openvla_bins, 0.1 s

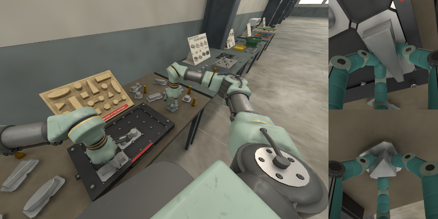R 57 -28 744, 0 73 69, 98 13 -14, 27, tips 0 -21 147, 19 11 147, -19 11 147. L -214 209 447, -3 72 69, 80 43 -41, 18, tips 0 28 146, 6 -10 142, -7 -9 142. Base. Camera 493, 0 -73 -69

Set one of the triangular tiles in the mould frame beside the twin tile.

128 128 128 128 128 128 13 128 130 128 130 128 128 130 127 128 128 125 125 128 128 128 37 128 129 128 129 127 128 127 127 128 128 128 128
